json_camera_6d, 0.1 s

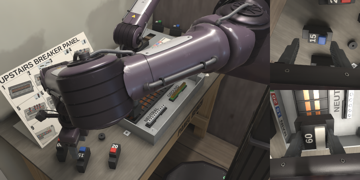R -20 40 949, 2 76 65, 79 39 -47, 44. L -183 184 777, 1 76 65, 13 -65 75, 60. Base. Camera 1572, -1 -76 -65
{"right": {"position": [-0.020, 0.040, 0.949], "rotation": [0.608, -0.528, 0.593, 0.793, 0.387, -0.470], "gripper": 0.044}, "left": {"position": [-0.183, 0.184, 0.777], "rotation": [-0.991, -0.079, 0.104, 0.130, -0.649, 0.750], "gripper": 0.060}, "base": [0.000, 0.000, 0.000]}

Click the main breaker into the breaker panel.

{"right": {"position": [-0.019, 0.044, 0.955], "rotation": [0.594, -0.535, 0.601, 0.805, 0.378, -0.458], "gripper": 0.034}, "left": {"position": [-0.183, 0.184, 0.778], "rotation": [-0.991, -0.078, 0.104, 0.130, -0.648, 0.750], "gripper": 0.060}, "base": [0.000, 0.000, 0.000]}
